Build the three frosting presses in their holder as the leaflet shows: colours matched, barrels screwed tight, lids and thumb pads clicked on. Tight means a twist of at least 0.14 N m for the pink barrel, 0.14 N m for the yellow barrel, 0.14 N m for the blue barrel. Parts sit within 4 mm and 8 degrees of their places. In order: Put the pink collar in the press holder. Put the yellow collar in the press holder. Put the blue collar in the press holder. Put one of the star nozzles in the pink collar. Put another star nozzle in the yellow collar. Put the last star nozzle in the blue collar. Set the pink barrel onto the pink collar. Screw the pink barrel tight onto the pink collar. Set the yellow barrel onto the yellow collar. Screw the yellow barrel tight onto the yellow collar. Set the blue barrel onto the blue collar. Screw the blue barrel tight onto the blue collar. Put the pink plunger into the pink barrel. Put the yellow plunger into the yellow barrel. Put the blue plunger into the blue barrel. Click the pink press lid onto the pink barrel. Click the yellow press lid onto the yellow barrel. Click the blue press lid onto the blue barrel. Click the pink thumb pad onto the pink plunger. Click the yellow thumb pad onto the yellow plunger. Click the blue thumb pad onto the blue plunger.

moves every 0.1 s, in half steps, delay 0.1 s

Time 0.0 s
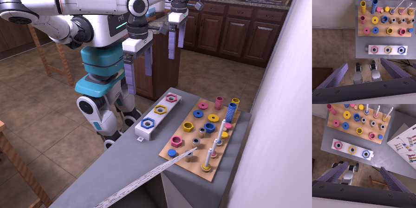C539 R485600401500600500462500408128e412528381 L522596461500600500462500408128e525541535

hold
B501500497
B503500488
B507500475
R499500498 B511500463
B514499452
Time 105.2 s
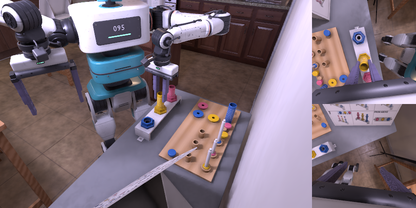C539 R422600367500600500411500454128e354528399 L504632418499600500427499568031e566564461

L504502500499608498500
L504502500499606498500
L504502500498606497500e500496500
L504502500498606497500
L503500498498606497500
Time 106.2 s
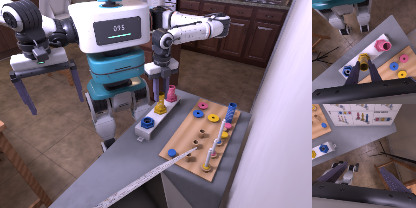C539 R422600367500600500411500454128e354528399 L504632418499600501593500536031e566566461

L503500498497606499500e501502502
L502500496499606498500
L501500497499606498500
L501500497497600499500
L502500499497562499500
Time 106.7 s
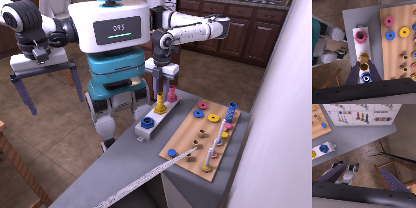C539 R422600367500600500411500454128e354528399 L504632418500600501586501449031e566568460

L501500497499522498500
Le499492498
hold
hold
L502500499498500501515
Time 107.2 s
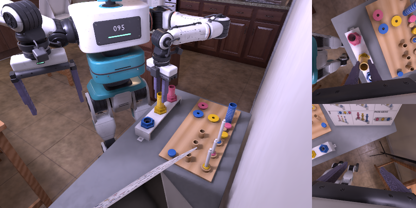C539 R422600367500600500411500454128e354528399 L504632418500600501568501427031e566567460

L502500499497500499513
hold
L501500497499498498500
hold
L500500500500500500500
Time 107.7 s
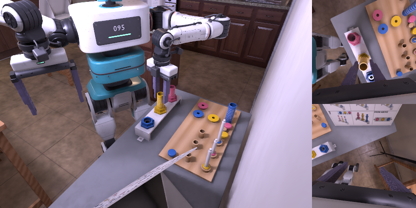C539 R422600367500600500411500454128e354528399 L505632417500600500569500427044e566567461

L498500501500492500500
L498500501500454500500
L500500500500414500500
L500500500500396500500e500496500
L500500500500392500500
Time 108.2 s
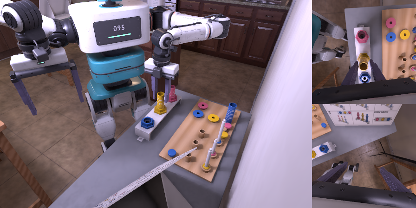C539 R422600367500600500411500454128e354528399 L504632418500600500593500464044e566567460

L500500500500390500500e501490502
L500500500500390500500
L500498500500390500500
L500500500500392500500
L500500500500392500500e500496500
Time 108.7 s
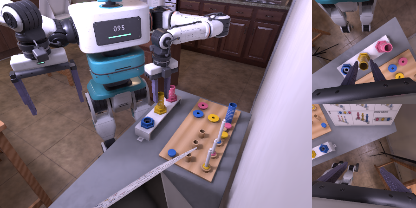C539 R422600367500600500411500454128e354529399 L504632418500600500579500562044e566566460

L500500500500390500500
L500500500500390500500e501490502
L501502502500392500500
L500500500500392500500
L500500500500390500500
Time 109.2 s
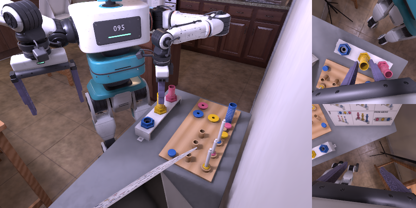C539 R422600367500600500411500454128e354528399 L504632418500600500487500599044e566564461

L500500500500390500500e501490502
L500500500500392500500
L500498500500392500500
L500500500501390502500
L500500500501390502500e502492503
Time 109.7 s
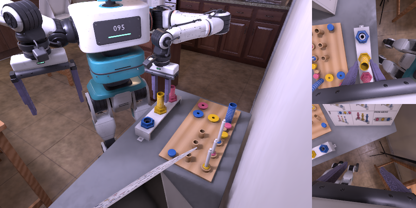C539 R422600367500600500411500454128e354528399 L504632418500600500408500539044e566563461

L500500500500392500500
L500500500500392500500
L498500501500390500500e501492502
L500500500500390500500
L500500500500392500500
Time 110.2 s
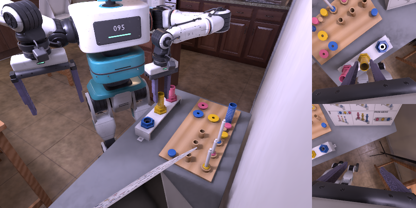C539 R422600367500600500411500454128e354528399 L504632418500600500420500441044e566561461

L500500500498392501500e499490503
L500500500498392501500
L500500500501390502500
L500500500501398502500
L500500500500438500500e497488499
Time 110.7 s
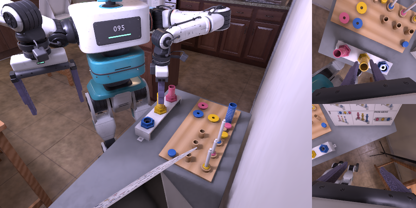C539 R422600367500600500411500454128e354529399 L504632418500600500500500400044e565559461

L500500500500478500500
hold
L500500500500500500460
L500500500500502500460
L500500500500502500460
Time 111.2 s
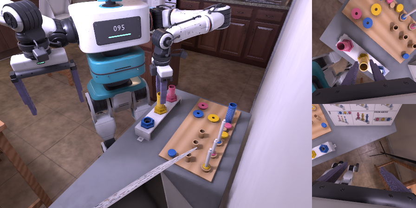C539 R422600367500600500411500454128e354528399 L504632418500600500528500404044e565558461

L500500500500500500461
hold
hold
L500500500500502500500
L500502500500516500500
L500504500500536500500
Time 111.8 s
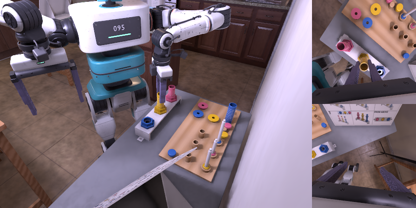C539 R422600367500600500411500454128e354528399 L504632418500600500525500403031e565558461

L500504500500566500500
L500504500500592500500
L500504500500604500500
L500504500500608500500e504506502
L500502500500608500500
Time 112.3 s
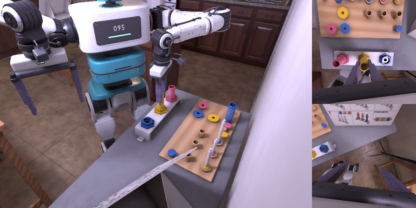C539 R422600367500600500411500454128e354528399 L504632418500600500453500412031e566560461

L500502500500608500500
L501502502500608500500
L503502501499606498500e500502500
L503502501499606498500
L503502501501606497500
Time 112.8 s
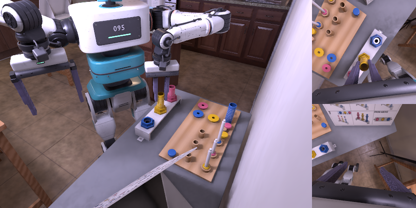C539 R422600367500600500411500454128e354528399 L504632418499600500400499494031e566562461

L503502501501606497500
L503502501501606497500e498502497
L503502501499606498500
L503502501499606498500
L504502500499606498500
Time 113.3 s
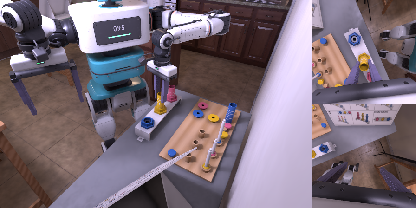C539 R422600367500600500411500454128e354528399 L504632418499600500442500581031e566564461

L504502500499606498500e500500500
L504502500499606498500
L504502500498606497500
L503502498498606497500
L503502498499606498500
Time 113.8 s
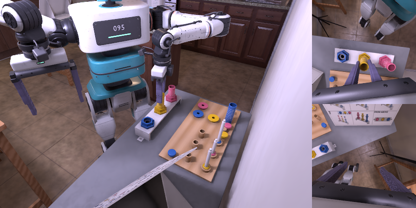C539 R422600367500600500411500454128e354528399 L504632418499600500538500593031e566565461

L503502498499606498500e500496500
L503502498499606498500
L503502498499606498500
L503500498497608499500
L503500498497608499500
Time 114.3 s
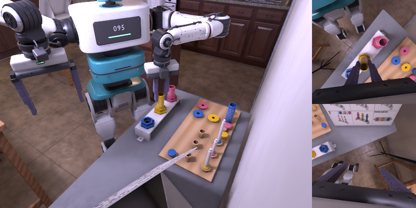C539 R422600367500600500411500454128e354528399 L504632418500600501598500517031e566566461

L502500496497606499500e500502500
L501500497499606498500
L501500497499598498500
L501500497497562499500
hold
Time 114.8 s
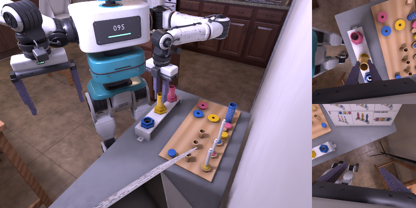C539 R422600367500600500411500454128e354528399 L504633418500600501572500430031e566568460

hold
hold
L501500497500500500515
L501500497500500500513
hold
hold
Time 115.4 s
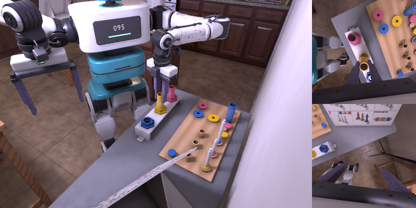C539 R422600367500600500411500454128e354528399 L504632418500600501569501427031e566568460

hold
hold
L500500500499476498500
L500500500500434500500e501492502
L501500502500404500500
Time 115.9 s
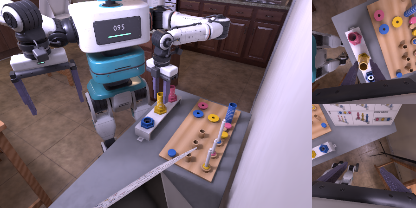C539 R422600367500600500411500454128e354528399 L504633418500600500571500429044e566568460

L501500502500394500500
L500500500500394500500
L500500500500394500500e501490502
L500500500500394500500
L500500500500396500500
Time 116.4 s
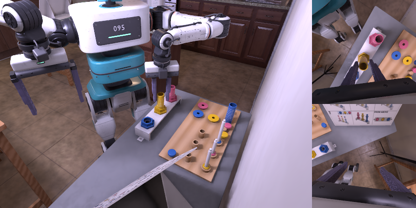C539 R422600367500600500411500454128e354528399 L504633418500600500597500522044e566566461

L500500500500396500500
L500500500500394500500
L498500501500394500500e500492500
L498500501500394500500
L500500500500394500500
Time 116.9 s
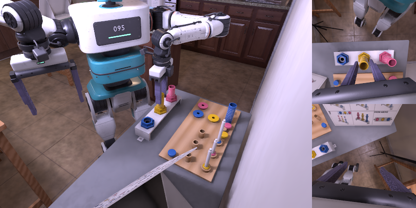C539 R422600367500600500411500454128e354528399 L504632418500600500534500594044e566565461

L500500500501394502500e502492503
L500500500501394502500
L502500499500394500500
L500500500500394500500
L500500500500396500500e501492502
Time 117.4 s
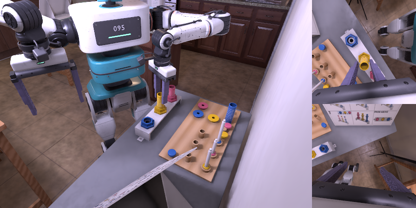C539 R422600367500600500411500454128e354528399 L504632418500600500438500579044e566564461

L500500500500396500500
L500500500500394500500
L500500500500394500500
L500500500501394502500e497492499
L500500500501418502500
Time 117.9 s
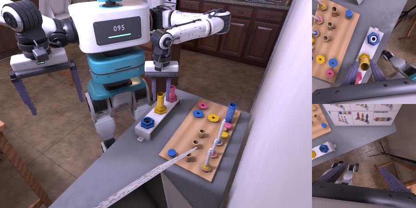C539 R422600367500600500411500454128e354528399 L504633418500600500400500491044e566563461

L500500500500462500500
L500500500500490500500
hold
L500500500500502500460
L500500500500502500460
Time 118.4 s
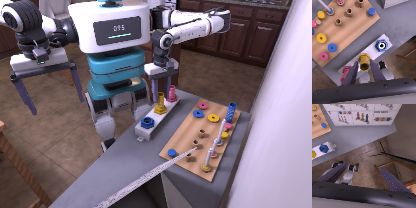C539 R422600367500600500411500454128e354528399 L504632418500600500411500454044e566561461

L500500500500500500460
hold
L500500500500500500469
hold
L500502500500510500500
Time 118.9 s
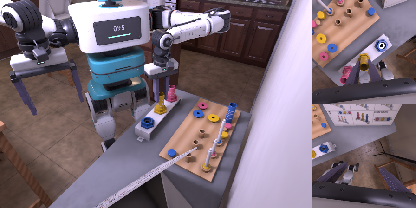C539 R422600367500600500411500454128e354528399 L504632418500600500411500455030e566561461

L500502500500524500500
L501504502500546500500
L501504502500574500500
L501504502500592500500e500502500
L501502502500596500500
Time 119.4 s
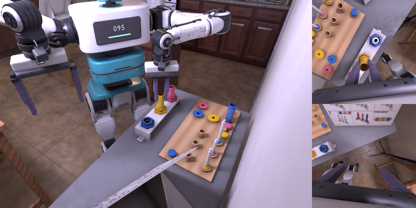C539 R422600367500600500411500454128e354528399 L504633417500600500400500497030e566563461

L503502501501596497500
L503502501501596497500
L503502501501596497500
L503502501499596498500e500502500
L503502501499596498500
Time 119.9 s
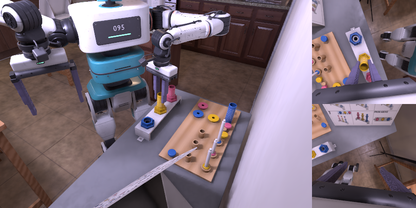C539 R422600367500600500411500454128e354528399 L504633418499600500436500577030e566564461

L504502500501596497500
L504502500501596497500
L504502500499596498500e500502500
L504502500499574498500
L504502500499536498500
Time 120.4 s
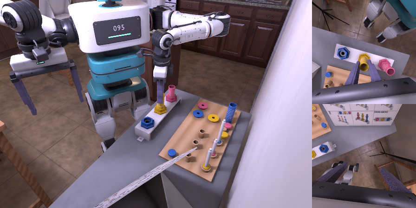C539 R422600367500600500411500454128e354528399 L504633418499600500520500598030e566565461

hold
hold
L504502500499538498500
L504502500499576498500
L503502498498590497500e499500498
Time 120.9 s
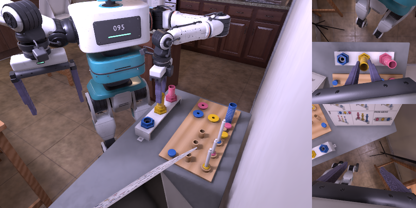C539 R422600367500600500411500454128e354528399 L504633418499600500547500588030e566566461

L503502498498592497500
L505502497499592498500
L505502497499586498500
L503502498499554498500
hold
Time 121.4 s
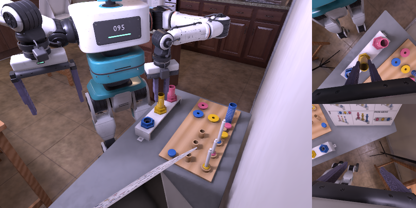C539 R422600367500600500411500454128e354528399 L504633418499600501595501531030e566567461

hold
L502500496499500498500
L502500496499506498500
L502500496497538499500e501496502
L503502498497574499500
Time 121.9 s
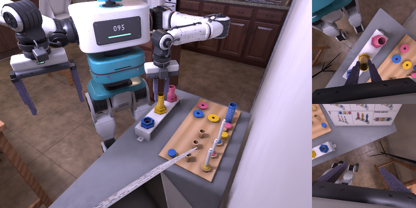C539 R422600367500600500411500454128e354528399 L504633418499600501598500518030e566567460

L502500496497590499500
L502500496499592498500e499500498
L502500496499592498500
L502500496497586499500
L501500497497554499500
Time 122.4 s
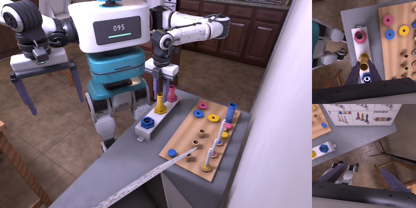C539 R422600367500600500411500454128e354528399 L504633418500600501580501439031e566567460

L501500497499520498500
hold
hold
L502500499498502501515
L502500499498502501513
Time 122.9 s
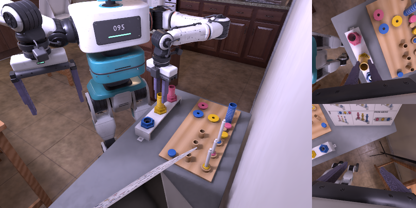C539 R422600367500600500411500454128e354528399 L504633418500600501569500428031e566568460

hold
hold
L500500500499494498500
L500500500501458497500e498492497
L500500500502422499500
